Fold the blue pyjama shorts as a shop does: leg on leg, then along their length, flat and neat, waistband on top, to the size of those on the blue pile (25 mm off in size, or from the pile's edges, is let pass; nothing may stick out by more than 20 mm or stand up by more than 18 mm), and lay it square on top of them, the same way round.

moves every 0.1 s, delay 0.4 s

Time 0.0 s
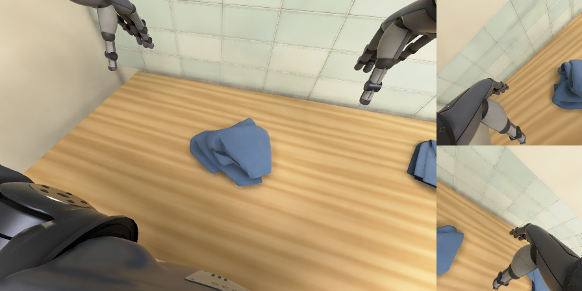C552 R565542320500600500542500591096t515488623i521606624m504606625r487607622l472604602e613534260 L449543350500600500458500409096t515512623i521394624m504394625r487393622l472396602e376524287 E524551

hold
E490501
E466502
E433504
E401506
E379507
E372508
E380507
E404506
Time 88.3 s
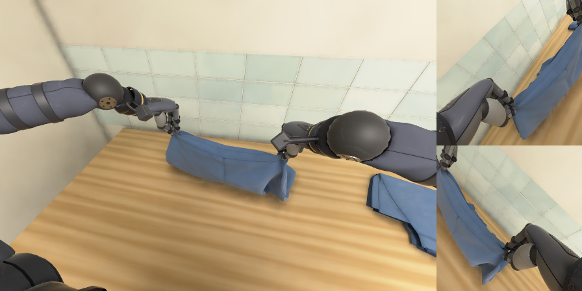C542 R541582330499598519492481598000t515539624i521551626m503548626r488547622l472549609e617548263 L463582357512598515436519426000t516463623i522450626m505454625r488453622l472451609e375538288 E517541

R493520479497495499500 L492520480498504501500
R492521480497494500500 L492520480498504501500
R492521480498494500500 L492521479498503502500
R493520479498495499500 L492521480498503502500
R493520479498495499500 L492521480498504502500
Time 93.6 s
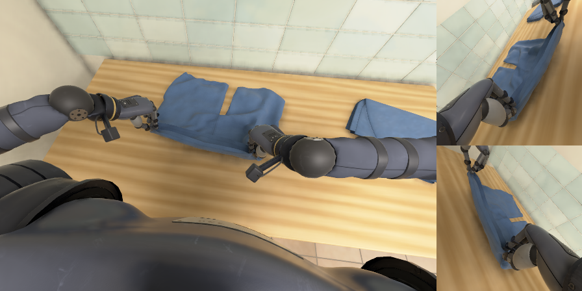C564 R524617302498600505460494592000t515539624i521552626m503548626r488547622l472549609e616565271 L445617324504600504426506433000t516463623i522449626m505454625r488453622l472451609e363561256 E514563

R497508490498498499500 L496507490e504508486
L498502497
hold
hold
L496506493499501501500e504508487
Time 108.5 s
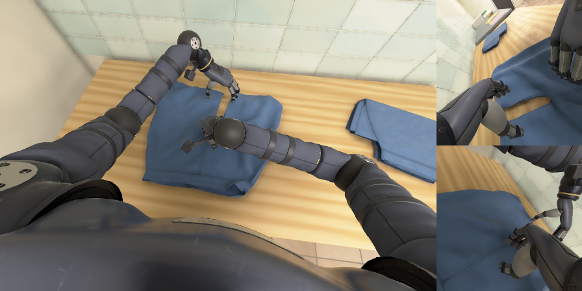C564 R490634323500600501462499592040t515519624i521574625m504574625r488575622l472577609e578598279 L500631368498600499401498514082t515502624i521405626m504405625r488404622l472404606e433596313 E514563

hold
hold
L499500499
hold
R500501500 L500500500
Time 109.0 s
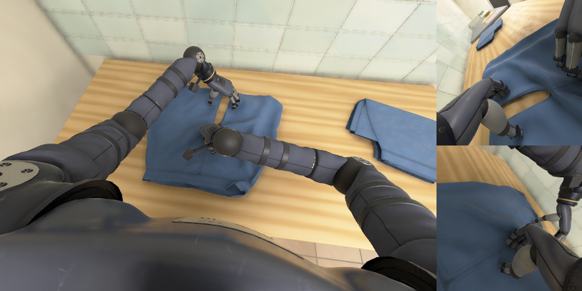C564 R489644322500600501461500592040t515519624i521574625m504574625r488575622l472577609e578599278 L502644369498600500401498517082t515502624i521405626m504405625r488404622l472404606e436598311 E514563

R500503500
R500504500
R500504500
R500504500
R500505500
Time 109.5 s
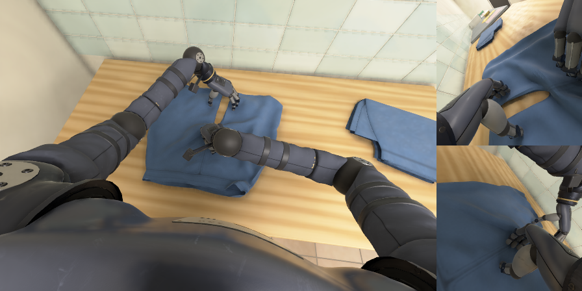C564 R489645322500600501461499592040t515519624i521574625m504574625r488575622l472577609e578599278 L502644369498600500401498517082t515502624i521405626m504405625r488404622l472404606e436599311 E514563

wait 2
R501506500m501500501
Rt501501501 L499502501
R501505499m501501501 L499503503
L500503505
R501505500t501501500i500501500 L501503506
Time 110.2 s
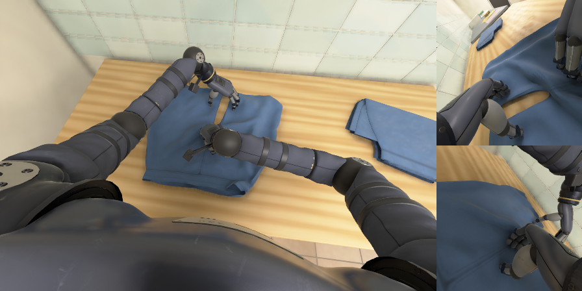C564 R489645323500600501461499592040t515519624i521574625m504574625r488575622l472577609e577600278 L502644369498600500401498517082t515502624i521405626m504405625r488404622l472404606e436599312 E514563

L501503506
R500504500m500501500 L501503507
L501504507
L501504507
L501503507
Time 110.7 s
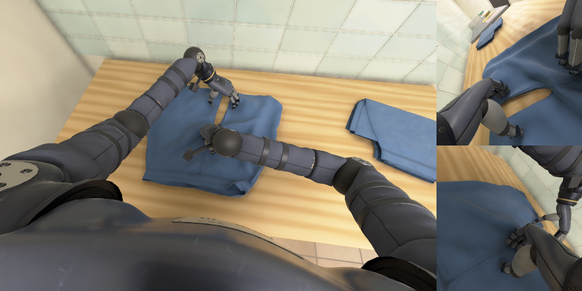C564 R489645323500600501461499592040t515519625i521574625m504574625r488575622l472577609e577600278 L502645371498600500401498517082t515502624i521405626m504405625r488404622l472404606e437598312 E514563

R501505500 L501503508m498499501
Rm499500500 L501503508
L501504508m497499501
Ri500499500 L501504508
L502503508
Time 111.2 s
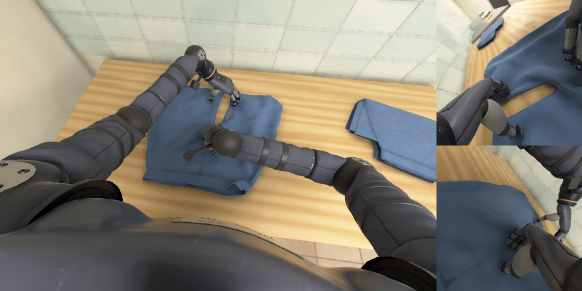C564 R489645323500600501461499592040t515520624i521575625m504575625r488575622l472577609e577600279 L503645374499600500402499517082t515502624i521405626m505405625r488404622l472404606e440596315 E514563

Rt501499500 L502503508m496500500
R500504500t502498500m501500500 L501504508
L501503508
R500505500 L501503506m497499501
Rt502497501 Lm498499501
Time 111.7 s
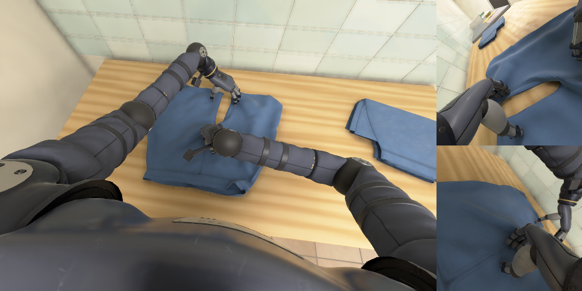C564 R489645323500600501461499592039t514521624i521574625m503575625r488575622l472577609e578600278 L504645377499600500402499518082t515502624i521405626m505405625r488404622l472404606e443594317 E514563

Ri500500501m500500501
R500505500499500500500
hold
Rt502497501 Lm499498501
R501504499t502494501i500504500m500504500r500503500l501503500 L499502502t500495500i500504500m500504500r500503500l500503501
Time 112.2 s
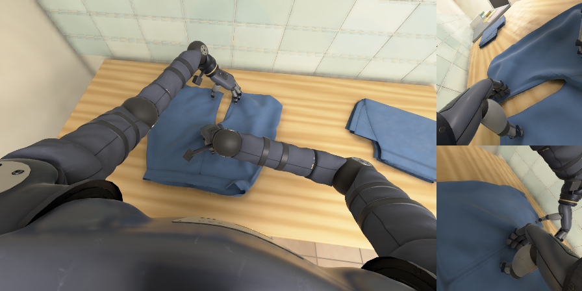C564 R489645323500600501461499592039t515520624i521574625m504575625r488575622l472577609e578600278 L505645379499600500402499517082t515502624i521405626m503405625r488404622l472404606e446592318 E514563

R501496499t502491500i500507499m500507500r500505500l501505500 L498494502t500488500i500511500m500512500r500511500l501510503
R502485500t502490500i500508499m500507500 L496485501500498500500t500488500i500511500
R505475502t500494500i500504500m500504500 L492475499t500488500i500511500m500512500r500511500l500509501
R509471501499501500500t499501500i500501500m500500499 L485471496500497500500t500495500i500502500m501502500l500506500
R515473501499502500500i500499500m500499500e512491502 L475473494500495500500t501480498i500510499m501506499r500507500l500506500
R523477502500503500500m500499500 L466478493499494500500t500497500i500504500m500503500
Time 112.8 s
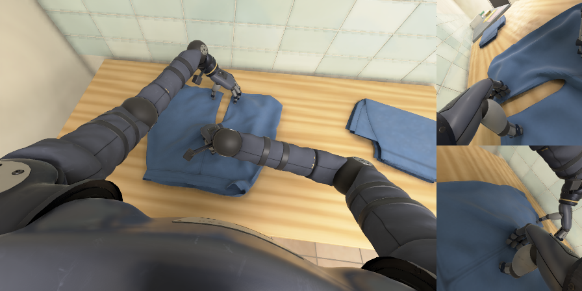C564 R489645322500600500460500592046t516516625i521576626m504577626r488578622l473579609e578599278 L504644379499600500401499517073t515497624i521409626m504409626r488408622l472407608e445591318 E514563

R529480503500503500500i500499500 L459481490499494500500t500498500i500502500m500502500
R534482505500503500500 L457483487500495500500t499506500i500499500m500501500
R536486505500504500500 L460486484500495500500t500503500
R536490506500504500500 L465489481499494500500i500501500m500501500
R534495508499503500500e524493487 L476493477499495500500
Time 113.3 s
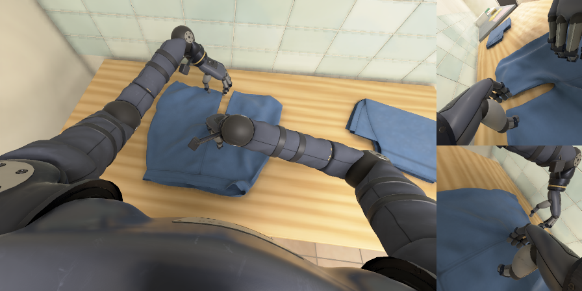C564 R497631323500600500463500593052t516513625i521580625m504580625r488580622l473582609e584594280 L493630377499600500400499510040t516478624i521423625m504422625r488421622l473419609e432593315 E514563

R533498510499503500500 L486496473500496500500
R534500513500504499500 L490498468499497500500
R535500517500504499500 L491498463499498500500
R536500520500504500500 L491499459500498500500
R536500522500503500500 L491499456500498500500
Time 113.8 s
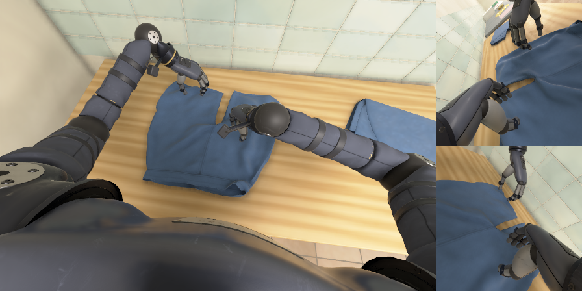C564 R516624327499600500469500595051t516513625i521579625m504580625r488580622l473582609e599588275 L473623367499600500400499499046t515484624i521422625m504422625r488422622l473420609e412596305 E514563

R535500523500503500500 L492499455499498500500
R534500523501504500500 L492500456499498500500
R531500522501504500500 L493500459499498500500
R526500520500504500500 L494500462499498500500
R521500517500503500500 L496500466
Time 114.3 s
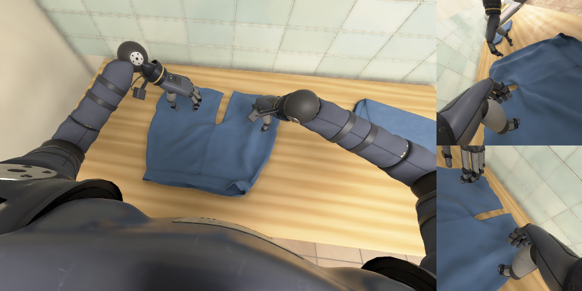C564 R535624336500600499476501597051t516513625i521579625m504580625r488580622l473582609e609582269 L468622346499600501400499494046t515484624i521423625m504423625r488422622l473420609e397599290 E514563

R517501515500503500500 L499501469500499500500
R515502514 L505502471e495502482
R514502512500502500500 L512504471499501500500e501507487
R513504511 L519506471e506510491
R511505511501502500500 L524507471e511513493
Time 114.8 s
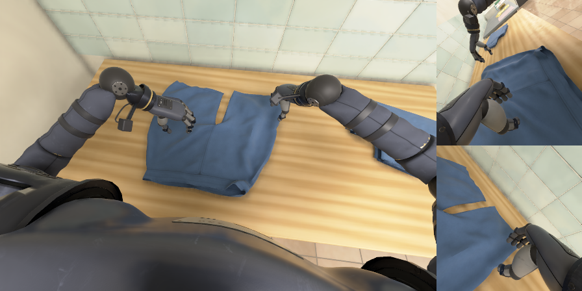C564 R551624348500600499483501598051t516513625i521579625m504580625r488580622l473582609e613579267 L464622324499600500400499490046t515484624i521423625m504423625r488422622l473420609e385597274 E514563

R510506510501502500500 L529508471500501500500e517518496
R509507509500502500500 L534510471e524523498
R507508508500502500500 L538511473500501500500e531526498
R506508507500502500500 L540510475e535526498
R504507504 L534508480500501500500e530520498
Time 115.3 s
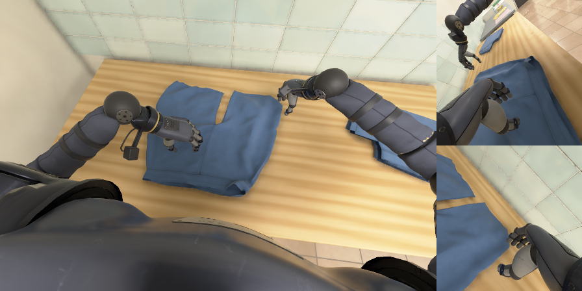C564 R558625354500600499486501599051t516513625i521579625m504580625r488580622l473582609e613578267 L471624309499600500400499491046t515484624i521423625m504423625r488422622l473420609e386601266 E514563

R502504502500501499500 L524506487e522514498
R500502501 L512504494
L503501498
hold
hold
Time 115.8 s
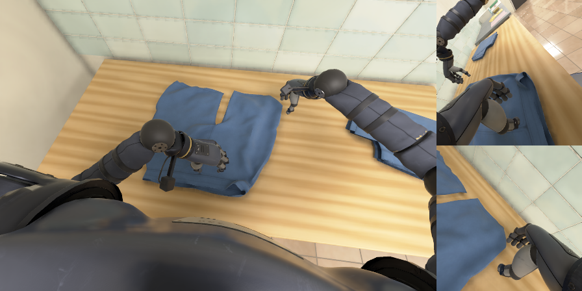C564 R562630359499600499490501599051t516513625i521579625m504580625r488580622l473582609e611579268 L492630293499600500400499493046t515484624i521423625m504423625r488422622l473420609e402614265 E514563

R499500500 L499504498500503499500
R498501500500501500500 L497508495500505499500
R497502500500502500500 L496511493500507500500
R496503500501503501500 L496513493500509500500
R496505500 L497515494500510499500
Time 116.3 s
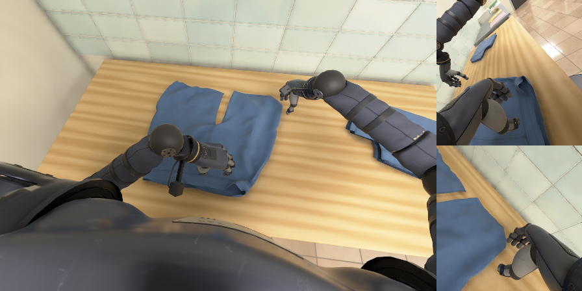C564 R563630359500600499490501600051t516513625i521579625m504580625r488580622l473582609e611579269 L495631291499600500400499493046t515484624i521423625m504423625r488422622l473420609e406616265 E514563

R497506500500502500500 L498515494500510499500
R496507499500503500500 L500515495500508500500
R495508499500503500500 L504515496499505500500
R496509499500503500500 L508512496
R497509500500503500500 L510507496500501499500
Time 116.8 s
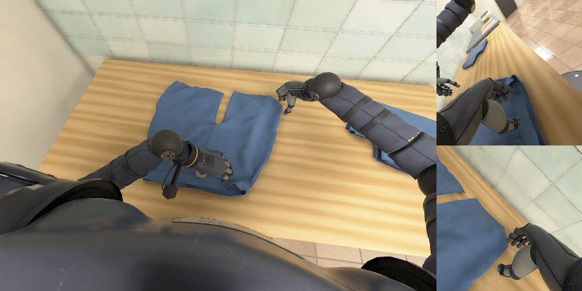C564 R561631359499600500493500600051t516513625i521579625m504580625r488580622l473582609e610581269 L494636289500600500400500506046t515484624i521423625m504423625r488422622l473420609e401613264 E514563

R497508500500502500500 L512503496
R497506500500502500500 L514501496
R497505499500502500500 L516500495
R498505499500502500500 L517500495
R499505500 L518500495e520510499
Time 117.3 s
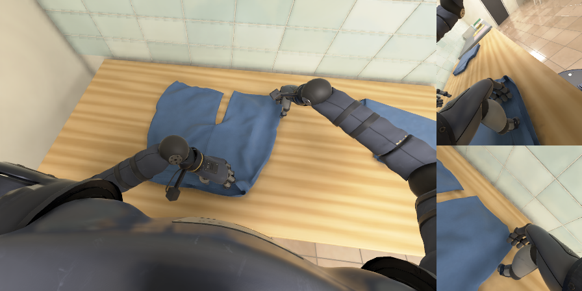C564 R559636359499600500499500600051t516513625i521579625m504580625r488580622l473582609e608583269 L496644286501600500401501516046t515484624i521423625m504423625r488422622l473420609e402614263 E514563

R499505500500502500500 L518499495e520510498
R499504500 L517499495
R499504500 L516500495
R500504500 L516500495
R500504500 L516500495
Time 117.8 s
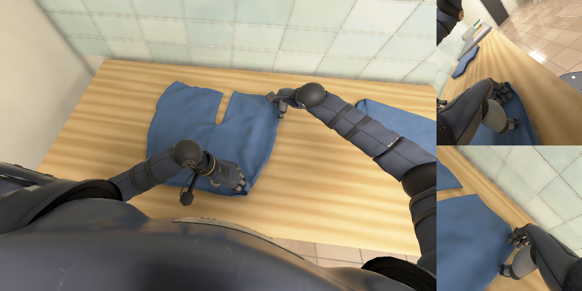C564 R558639359499600500502500600051t516513625i521579625m504580625r488580622l473582609e606585270 L505644283501600500401501517046t515484624i521423625m504423625r488422622l473420609e411619263 E514563

R500504500 L516500494
R499504500 L516499495
R499503500 L516499495
R500503500 L515500495
R500503500 L512500496
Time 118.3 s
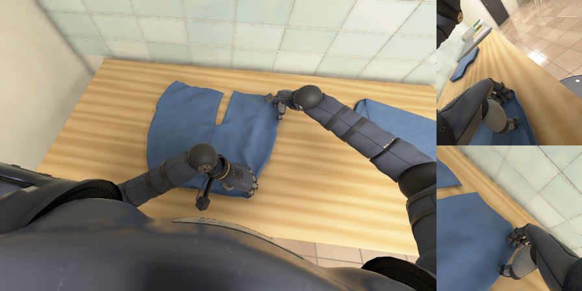C564 R557642359499600500504500600051t516513625i521579625m504580625r488580622l473582609e605586270 L514644280501600500401501516046t515484624i521423625m504423625r488422622l473420609e420622263 E514563

L509500497
R500501500
L501500500
hold
hold
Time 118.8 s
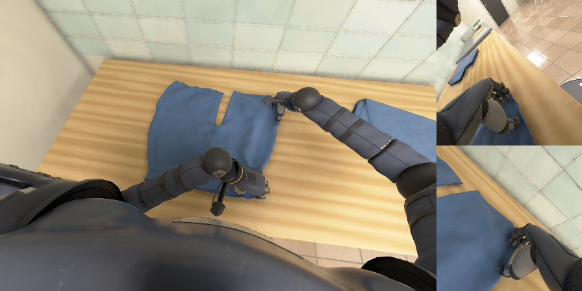C564 R557643359499600500504500600051t516513625i521579625m504580625r488580622l473582609e605587270 L522644278501600500401501516046t515484624i521423625m504423625r488423622l473420609e428624263 E514563

L503500502
L505500504
R500501500 L506500506
L506501506
hold
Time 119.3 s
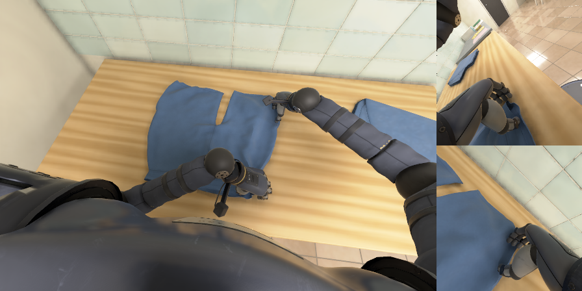C564 R557644359499600500504500600051t516513625i521579625m504580625r488580622l473582609e605587270 L524644278501600500401501516046t515484624i521423625m504423625r488423622l473420609e430624263 E514563

hold
L500499500
hold
R500501500t499504500i500496500m500496500r500496500l500495500 Lt500496500i500504500m500504500r500505500l500503500
R500502500t499505500i500495500m500495500r500495500l500494500 Li500505500m500505500l500504500
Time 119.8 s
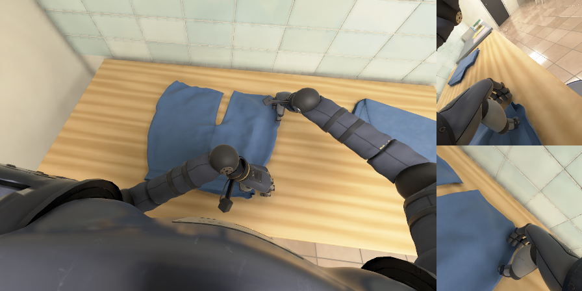C564 R557644359499600500504500600051t516513625i521579625m504580625r488580622l473582609e605587270 L526644280501600500401501516046t515484624i521423625m504423625r488423622l473420609e432625265 E514563

R500503499i500495500m500495500r500495500l500494500 Lt500496500i500505500m500505500r500506500l500504500
R500503500t500505500i500495500m500495500r500495500l500494500 Lt500496500i500505500m500505500r500506500l500504500
R500503500t500505500i500495500m500495500r500495500l500495500 Lt500496500i500505500m500505500r500506500l500504500
R500504500t500506499i500495500m500495500r500495500l500495500 Li500505500m500505500r500506500l500504500
Rt500507499i500495500m500495500r500495500l500495500 Lt500496500i500505500m500505500r500506500l500505500
Ri500495500m500495500r500495500l500495500 Lt500496500i500505500m500505500r500506500l500505500
Rt500505500i500495500m500495500r500495500l500495500 Lt500496500i500505500m500505500r500506500l500505500
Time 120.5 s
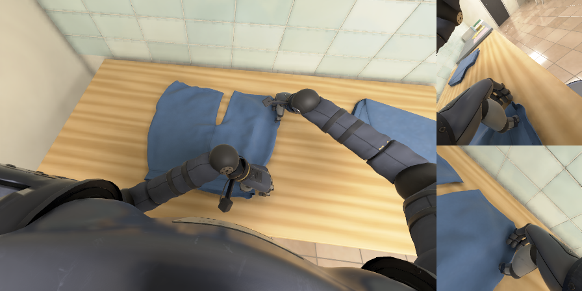C564 R557645359499600500504500600042t515517625i521574625m504574625r488575622l473575609e605587270 L526644280501600500401501516036t515480624i521428625m504428625r488429622l473424609e432625265 E514563

R500504499t500505500i500495500m500495500r500495500l500496500 Lt500496500i500505500m500505500r500506500l500505500
Rt500505500i500494500m500495500r500495500l500495500 Lt500496500i500505500m500505500r500506500l500505500
Rt500506500i500494500m500495500r500495500l500496500 Lt500495500i500505500m500505500r500506499l500505500
Rt500507500i500494500m500495500r500495500l500496500 Lt500495500i500506500m500505500r500506499l500505500
Rt500507500i500494500m500495500r500495500l500496500 L500502501t500495500i500506500m500505500r500506500l500505500
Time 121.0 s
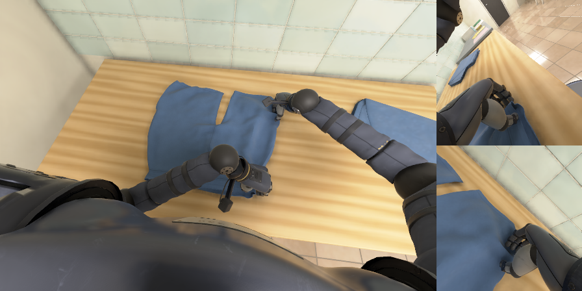C564 R557645359499600500504500600030t515522624i521567626m504567625r488567622l473567609e605587270 L526644280501600500401501516023t515474624i521436625m504436625r488439622l473432609e432625265 E514563

Rt500508499i500494499m500495500r500495500l500496500 L500504501t500495500i500506500m500505500l500505500
Rt500504499i500493499m500495500r500495500l500496500 L500504500t499495500i500506500m500505500r500505500l500505500
R501504500i500493500m500495500r500495500l500495500 L500504500t500494500i500506499m500505500l500506500
Rm500495500r500495500l500495500 L500505501t500493500i500506499m500505500l500506500
Ri500494499m500495500r500494500l500495500 Lt500497499i500503499l500506500
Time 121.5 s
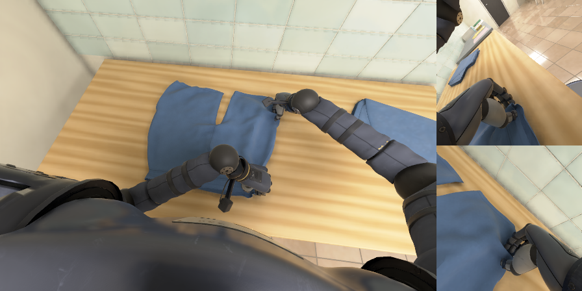C564 R557645359499600500504500600018t515526625i521559626m504559625r488559622l472560609e605587270 L526644280501600500401501516009t516468624i521444626m504444625r488448622l472439609e432625266 E514563

Ri500494498m500494500r500494500l500495500 L500504501t501482494i499510496m500505498r500501500l500505500
Rm500494500l500496500 Lt503468486i498518492m501509495
R501505500t501510498i500495498m500498498 Lt505458479i497522489m501511494
Rt502525493i499489496m500495497 L500503501m501511494
R500504499t504537485i498483492m501493495 Lt505459479
